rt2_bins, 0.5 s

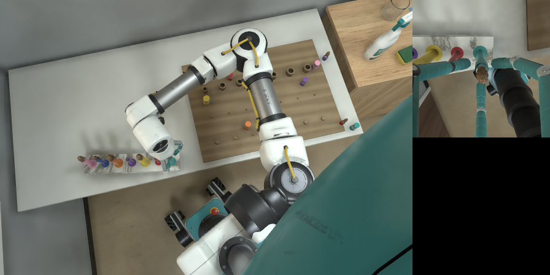R 343 -24 135, -2 -2 -100, -91 -40 3, 36, tips 0 -25 199, 21 12 200, -21 12 199. Base. Camera 91 1 1212, 20 -16 -97, -62 -79 0

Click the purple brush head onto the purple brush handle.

0 128 127 153 128 128 128 202 128 128 128 128 128 128 128 128 128 128 128 128
